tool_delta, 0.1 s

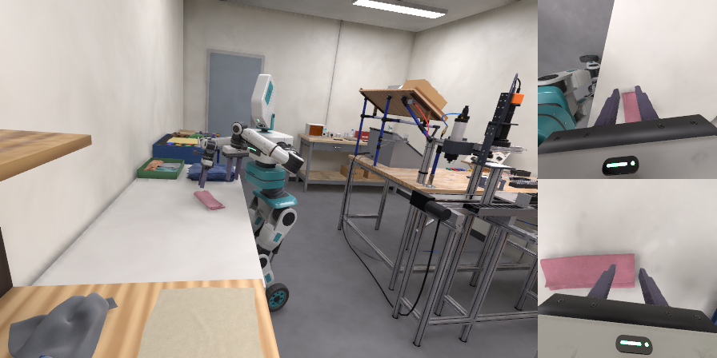R -376 567 1622, -16 97 -16, -38 9 92, 54. L -150 407 1322, -10 99 11, -79 -1 -61, 36. Base. Camera 1455, 3 29 96, 100 -9 0

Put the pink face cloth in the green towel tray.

R492497523501501487500 L500500500 B500500500
